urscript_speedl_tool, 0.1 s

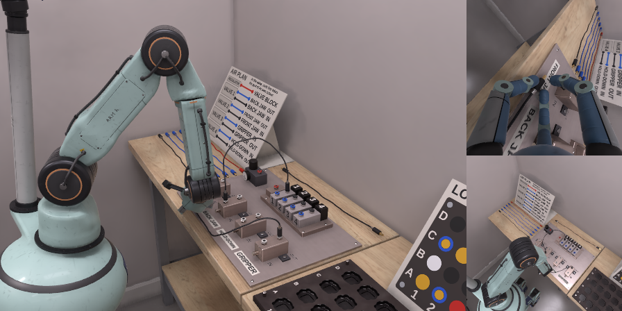R -133 733 1191, -19 63 75, 74 -41 54, 22, tips 0 -19 147, 16 10 146, -16 9 147. Camera 755, -1 44 90, 100 2 0

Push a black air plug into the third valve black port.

speedl(in_tool([-0.008, -0.007, 0.003, 0.00, 0.00, 0.00]), a=5)
rq_move(216)
set_thumb([0.000, 0.000, 0.000])
set_index([0.000, 0.000, 0.000])
set_middle([0.000, 0.000, 0.000])
